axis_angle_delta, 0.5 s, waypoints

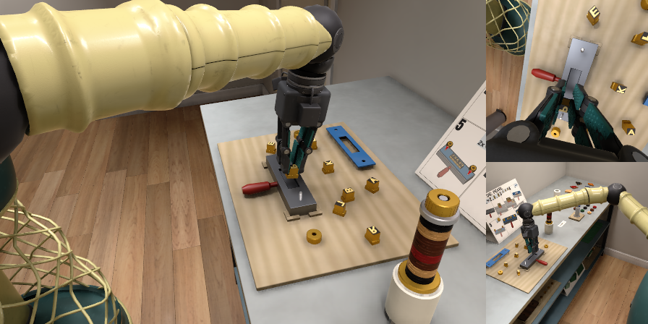R 813 -45 83, -17 -3 -99, 97 17 -17, 16. Camera 748 -606 468, -4 82 -57, 100 -1 -8

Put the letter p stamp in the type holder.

position: 0.2 0.6 -1.2; rotation: -0.19 0.61 0.77 0.5; gripper: 0.0
